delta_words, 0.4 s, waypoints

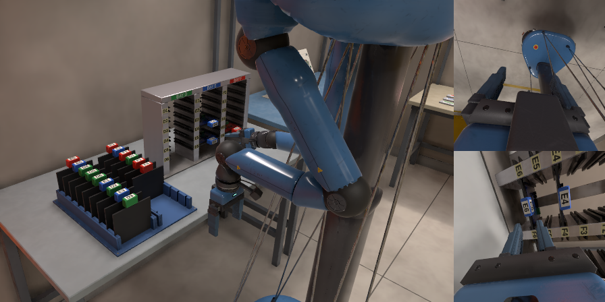R 45 700 1483, -84 27 47, -17 -96 23, 31. L 30 668 852, 0 100 0, 64 0 76, 94. Base. Camera 792, 2 45 89, 100 -5 0

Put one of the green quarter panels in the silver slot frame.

R left 109 up 2 near 108 tipnear 17 ccw 12 tipright 11 L right 0 B500500500
